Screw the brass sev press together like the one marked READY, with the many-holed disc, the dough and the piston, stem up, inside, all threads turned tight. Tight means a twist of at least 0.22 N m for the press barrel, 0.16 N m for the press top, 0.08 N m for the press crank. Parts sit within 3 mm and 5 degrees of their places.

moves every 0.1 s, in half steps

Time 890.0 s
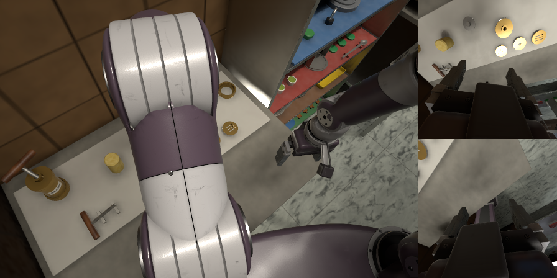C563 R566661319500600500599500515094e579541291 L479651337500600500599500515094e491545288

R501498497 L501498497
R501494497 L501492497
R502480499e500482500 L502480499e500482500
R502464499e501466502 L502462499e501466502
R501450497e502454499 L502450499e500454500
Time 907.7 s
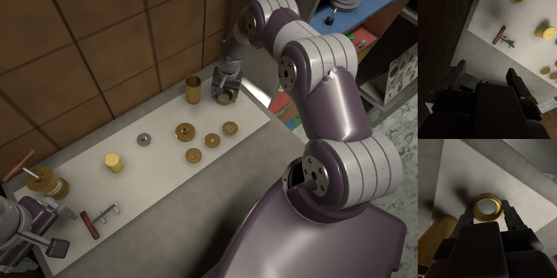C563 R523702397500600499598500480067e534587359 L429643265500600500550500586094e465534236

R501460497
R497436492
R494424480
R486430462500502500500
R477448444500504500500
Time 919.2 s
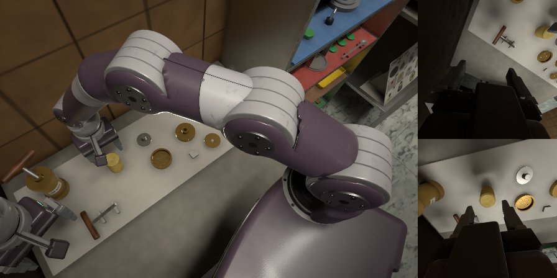C563 R435677326500600500579500562065e482570309 L428643265500600500550500586094e465534236

R503536498
R503550498
R504554500
R504546500
R503532498
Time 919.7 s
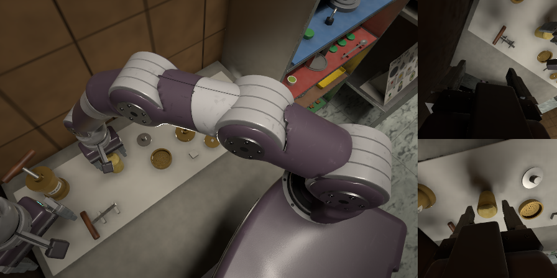C563 R436689326501600500579499562065e481580310 L428643265500600500550500586094e465534236

R502520499
R502508499
hold
hold
R503498501500500500477
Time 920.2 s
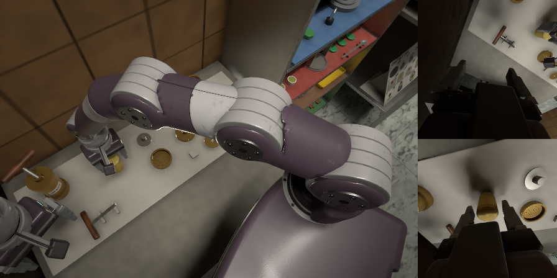C563 R436691326500600500579500562062e481583310 L428643265500600500550500586094e465534236

hold
hold
R502498499
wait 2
R502474499500498500500
R507452500500494500500
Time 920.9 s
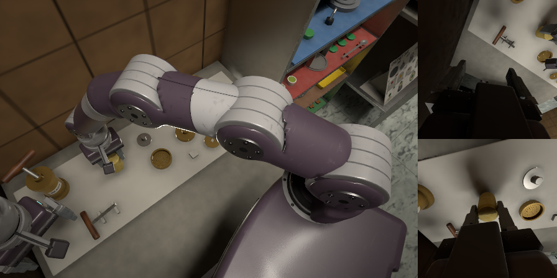C563 R436688326500600500578500563044e481581310 L428643265500600500550500586094e465534236

R532440506500476500500
R563444510500454500500
R592454518500432500500
R611468523500420500500
R621474524499414498500
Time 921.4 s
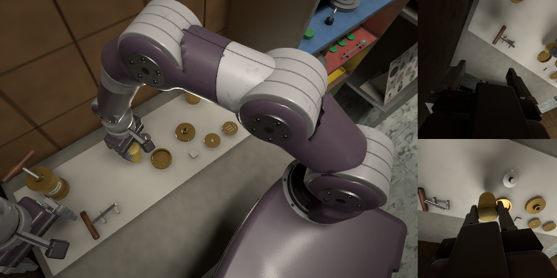C563 R456677330499600500536500593044e488562314 L429643265500600500550500586094e465534236

R614480521499418498500
R582500515501442497500
R545520507501468497500
R518520503
hold
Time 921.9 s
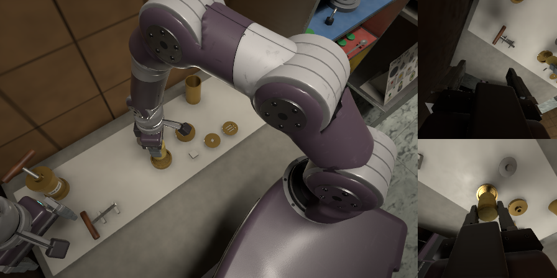C563 R470679334500600500501500600044e494557319 L428643265500600500550500586094e465534236

hold
hold
hold
hold
R503512498
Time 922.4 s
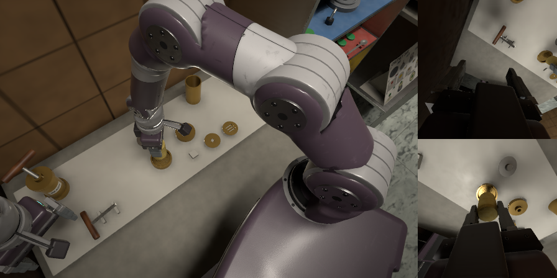C563 R470679333500600500501500600044e494557319 L429643265500600500550500586094e465534236

R505526497
R505536497
R503536498
R504530500
R503520501
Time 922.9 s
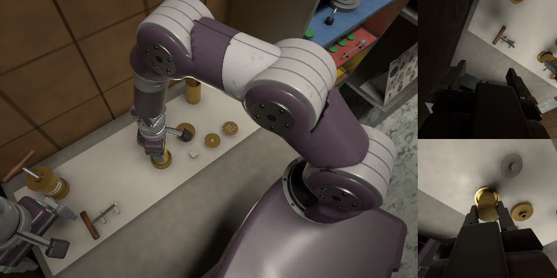C563 R471688333500600500501500600044e492565321 L428643265500600500550500586094e465534236

R502510499
R501504497501500502514
hold
R502498499
hold
hold
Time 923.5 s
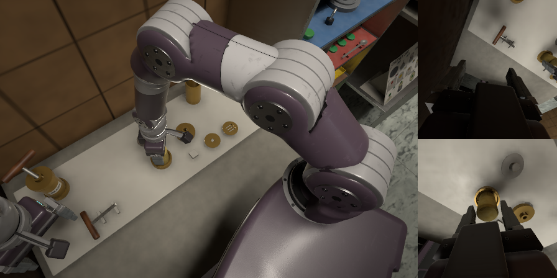C563 R471689333500600500501500600058e492566321 L429643265500600500550500586094e465534236

hold
R502480499
R503460501500498500500
R503434508500494500500
R507422519500488500516
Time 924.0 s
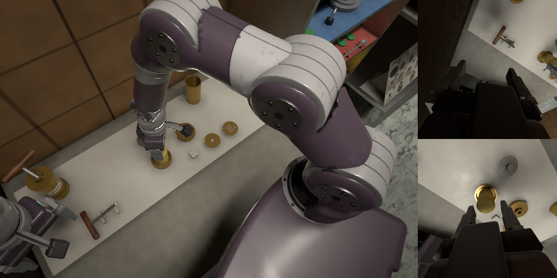C563 R471680335500600500498500600063e494560320 L428643265500600500550500586094e465534236

R521430548499472498500
R535448579499454498500
R544466605499438498500
R546472620502430499500
R549478623502426499500
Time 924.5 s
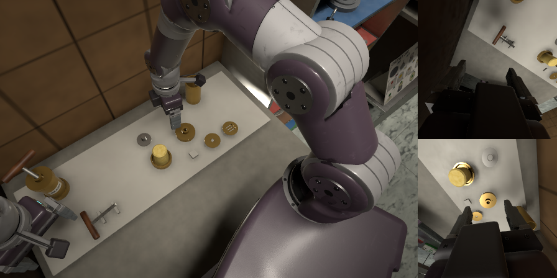C563 R480669358500600500452500588074e505552331 L428643265500600500550500586094e465534236

R550478622502422499500
R552480621502420499500
R551482619502420499500
R549486616503422501500
R544494605503428501500
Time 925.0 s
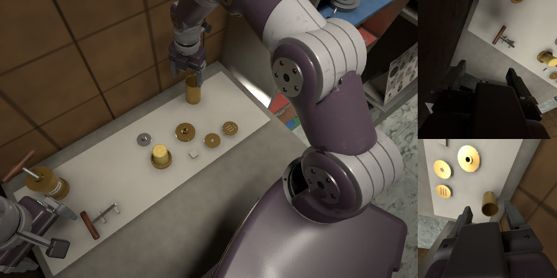C563 R492665389499600499407500536074e517557345 L429643265500600500550500586094e465534236

R531514568502452499500
R515530531502478499500
R504526507
R502510499503498501500
hold
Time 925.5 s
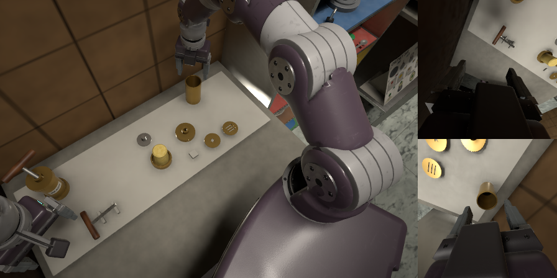C563 R494670396500600500402500520074e519565351 L428643265500600500550500586094e465534236

hold
R503508498
R501520497
R501540497
R501554497
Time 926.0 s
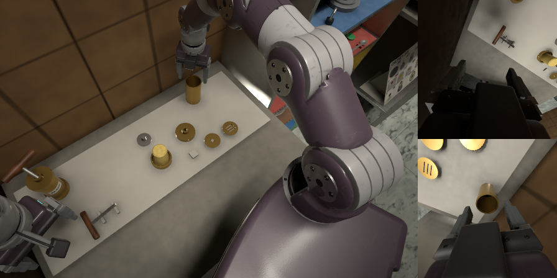C563 R495676396500600500402500520074e519569351 L429643265500600500550500586094e465534236

R502558496
R502550496
R502534496
R501522497
R501508497
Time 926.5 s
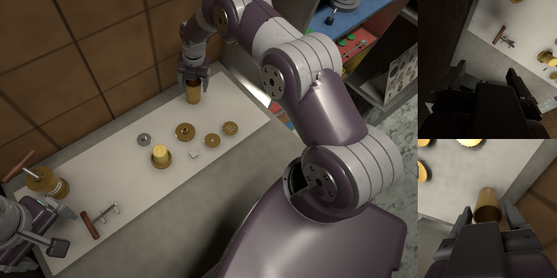C563 R495686396500600500402500520074e518579353 L429643265500600500550500586094e465534236

hold
hold
R501498497500500500470
hold
hold
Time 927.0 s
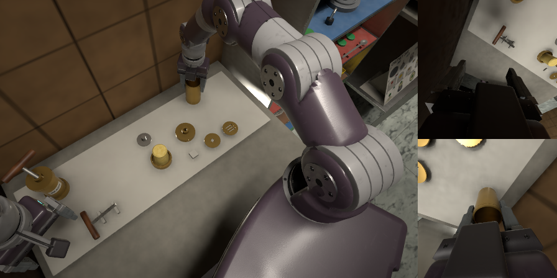C563 R495687396500600500402500520056e518579353 L429643265500600500550500586094e465534236

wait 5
R502498496
hold
hold
R501470494
R499444487500496500500
R484428463502484499500
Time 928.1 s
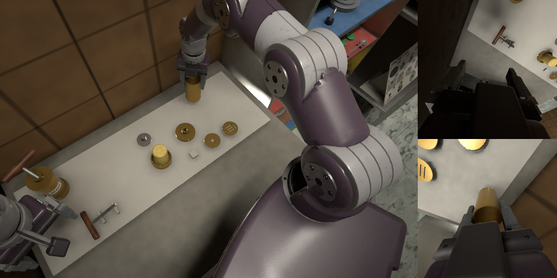C563 R495680394500600500402500518056e518574352 L429643266500600500550500586094e465534236

R472432428500472500500
R459444401500458500500
R454454385500450500500
R453460379499444498500
R451462377497442499500
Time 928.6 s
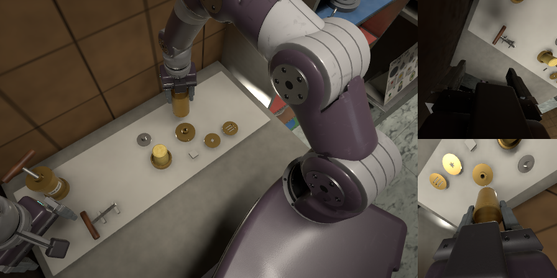C563 R484668368500600501403501477056e511555338 L428643265500600500550500586094e465534236

R451462377498442501500
R451462377498440501500
R453462376498438501500
R456466381498440501500
R468488411498454501500
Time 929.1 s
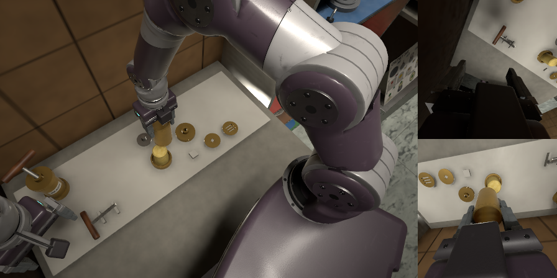C563 R473660337500600501427500432056e504543319 L429643265500600500550500586094e465534236

R480512449498472501500
R491516478
R496504493500496500500
hold
hold
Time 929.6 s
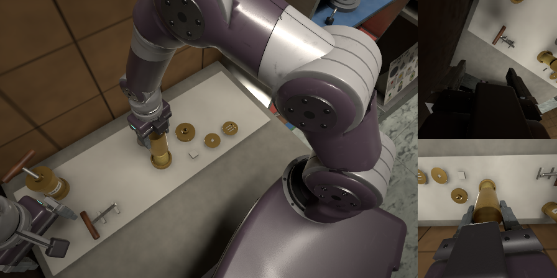C563 R471663333500600500433500426056e501545316 L428643265500600500550500586094e465534236

R501510497
R499526498
R497540499
R498546501
R502548499
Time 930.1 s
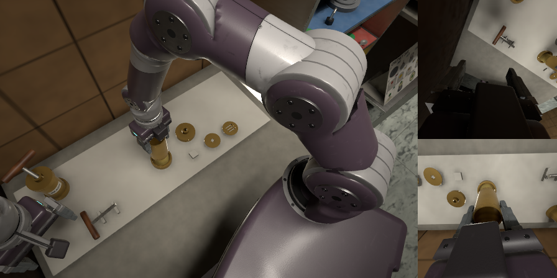C563 R470673333500600500433500426056e497551317 L428643265500600500550500586094e465534236

R503544498
R502530496
R502516496
R502504499
hold
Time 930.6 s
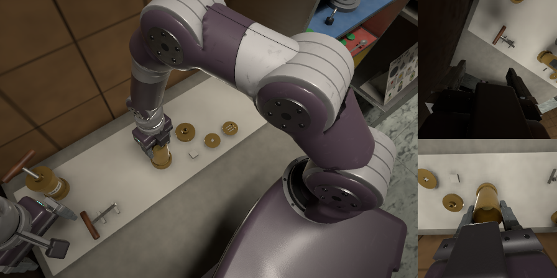C563 R470679333500600500433500426056e495558319 L428643265500600500550500586094e465534236

hold
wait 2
R501504497
R502514496
R503518498
R502516499
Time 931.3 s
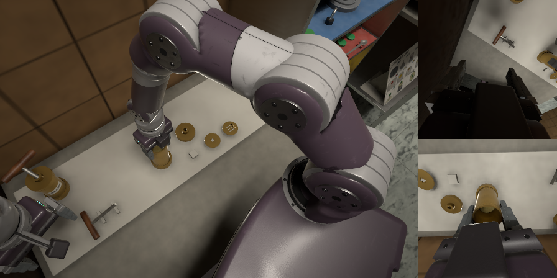C563 R470682333500600500433500426056e494560319 L428643265500600500550500586094e465534236

R502512499
R501508497
hold
R501504497
hold
hold
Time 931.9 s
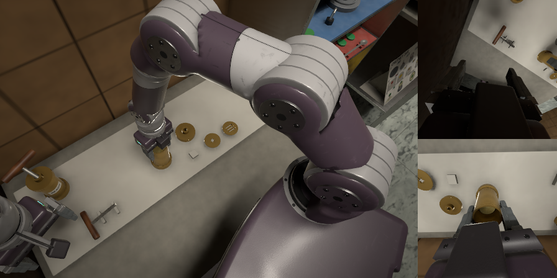C563 R470683333500600500433500426056e494562320 L429643265500600500550500586094e465534236

R501504497500550500500
R502504499500598500500
R502504499500620500500
R501506497500624500500
R501506497500624500500
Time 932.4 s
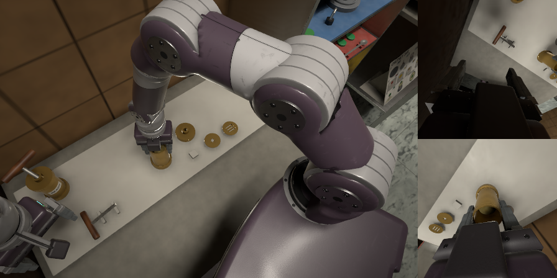C563 R470683333500600500400500493056e494562320 L429643265500600500550500586094e465534236

R501506497500624500500
R501506497500624500500
R501506497500624500500
R501506497500624500500
R501506497500626500500
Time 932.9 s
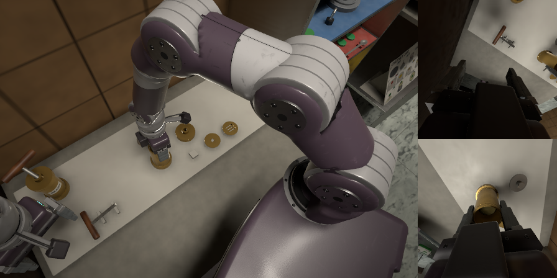C563 R471684333500600500460500592056e494562319 L429643265500600500550500586094e465534236

R502504499500624500500
R502504499500622500500
R502504499500624500500
R502504499500624500500
R502504499500624500500
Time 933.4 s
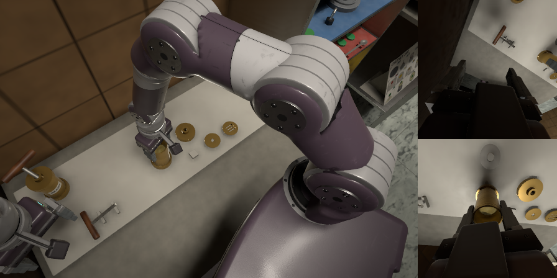C563 R471684333500600500564500577056e494562319 L429643265500600500550500586094e465534236

R502504499500624500500
R502504499500624500500
R502504499500624500500
R502504499500624500500
R502504499500624500500
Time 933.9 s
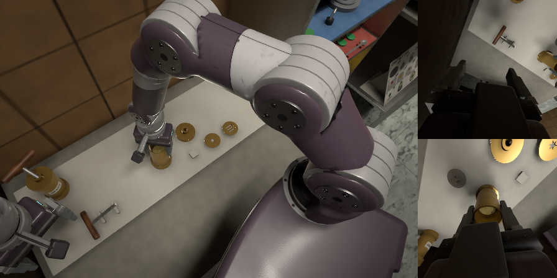C563 R471684333500600500597500477056e494562319 L429643265500600500550500586094e465534236

R502504499500624500500
R502504499500624500500
R502504499500624500500
R502504499500624500500e492504505 Le500500500
R502504499500626500500
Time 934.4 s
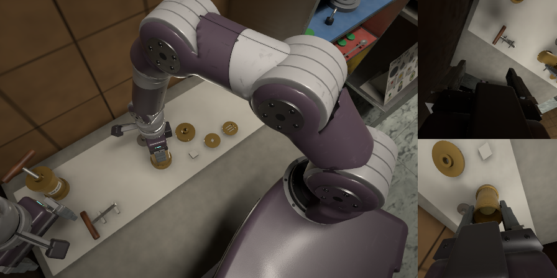C563 R470684333500600500523500403056e494562320 L428643265500600500550500586094e465534236

R502504499500618500500
R502500499500586500500
R502500499500550500514
R502498499500522500512
hold
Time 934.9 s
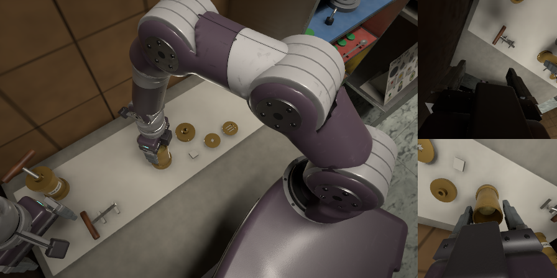C563 R470684333500600499469500405068e493562320 L428643265500600500550500586094e465534236

hold
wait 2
R502500499501452502500
R502500499501402502500
R502498499500378500500
R502498499500376500500
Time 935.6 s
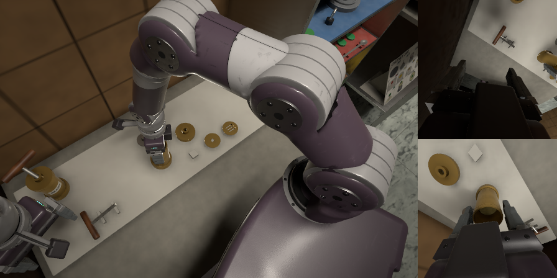C563 R470684333500600500524500403068e493562320 L428643265500600500550500586094e465534236

R502498499500376500500
R502498499500378500500
R502498499500378500500
R503498498500378500500
R502498499500376500500
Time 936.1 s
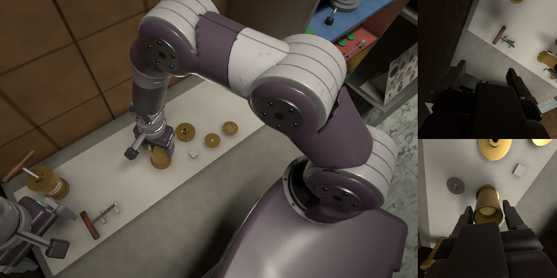C563 R470684333500600500598500478068e494562320 L428643265500600500550500586094e465534236

R501500497500378500500
R502500499500378500500
R502498499500378500500
R502498499500376500500
R502498499500378500500
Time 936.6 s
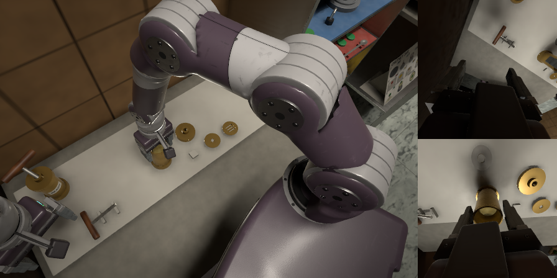C563 R470684333500600500563500578068e494562320 L428643265500600500550500586094e465534236

R502498499500378500500
R502498499500378500500
R502500499500378500500
R502498499500378500500
R502498499500376500500
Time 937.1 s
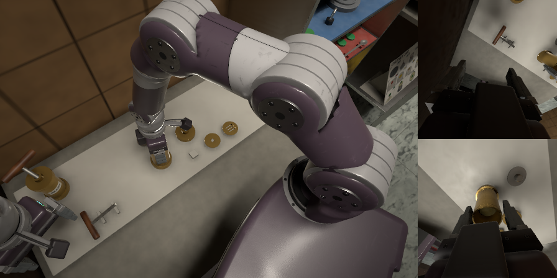C563 R470684333500600500459500591068e494562320 L428643265500600500550500586094e465534236

R502498499501378502500
R503498498501378502500
R503498498500378500500
R501498497502376499500
R501498497501376502500
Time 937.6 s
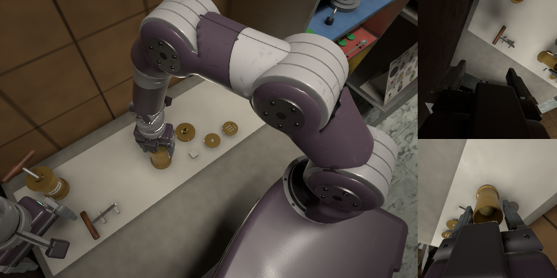C563 R470684333500600500400500503068e494562319 L429643265500600500550500586094e465534236

R502498499500378500500
R502498499500384500500
R500498500500416500500
R502498499500452500476
R502498499500480500500
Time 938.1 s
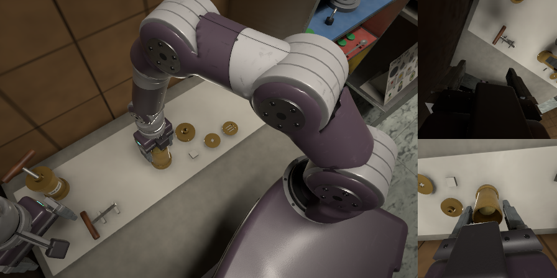C563 R470684333500600500431500428066e494562319 L428643265500600500550500586094e465534236

hold
hold
hold
hold
R502502499500548500500
R502506499500598500500
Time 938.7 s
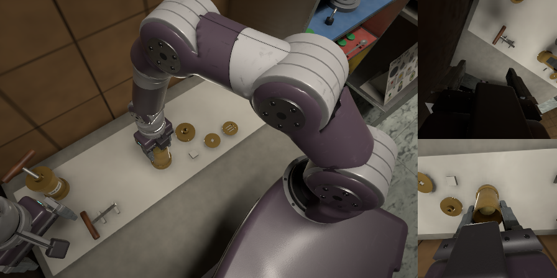C563 R470684333500600500425500434056e494562319 L429643265500600500550500586094e465534236

R502506499501622502500
R502506499500624500500
R501506497500624500500
R501506497500624500500
R501506497500624500500
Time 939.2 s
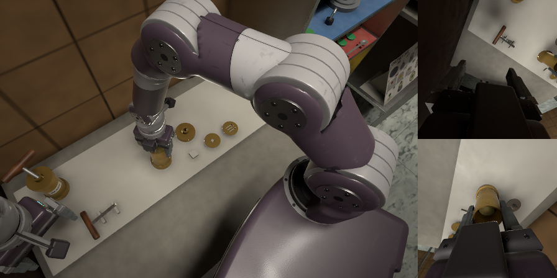C563 R470684333500600500407500537056e494562319 L429643265500600500550500586094e465534236

R501506497500624500500
R501506497500624500500
R501506497500624500500
R501506497500624500500
R501506497500624500500
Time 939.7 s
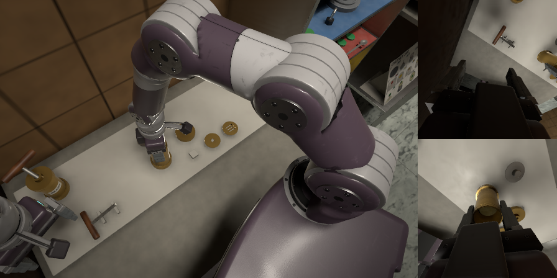C563 R470684333500600500492500600056e494563319 L429643265500600500550500586094e465534236

R501506497500622500500
R500506500500622500500
R500506500500624500500
R502506499500626500500
R502506499501626502500
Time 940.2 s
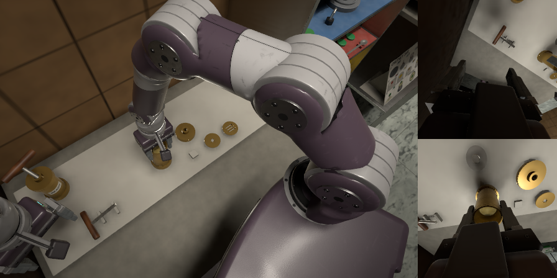C563 R471684333501600500579500561056e494563319 L429643265500600500550500586094e465534236

R502506499500624500500
R502506499500624500500
R502506499500624500500
R502506499500624500500
R502506499500622500500
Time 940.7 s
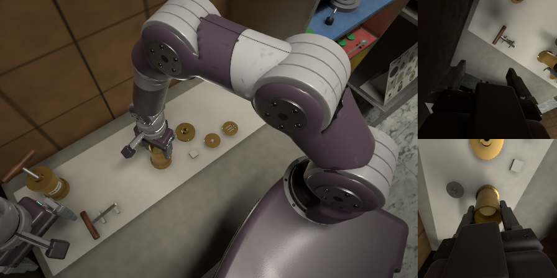C563 R471685333500600500585500447056e494563319 L429643265500600500550500586094e465534236

R502506499500624500500
R502506499500624500500
R502506499500624500500
R502506499500618500500
R502502499500586500500
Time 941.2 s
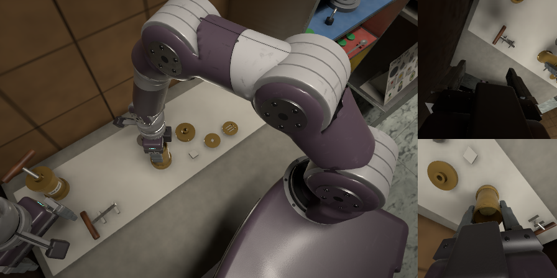C563 R471685333500600500491500400056e494563319 L429643265500600500550500586094e465534236

R502498499500550500514
R502498499500522500512
hold
hold
hold
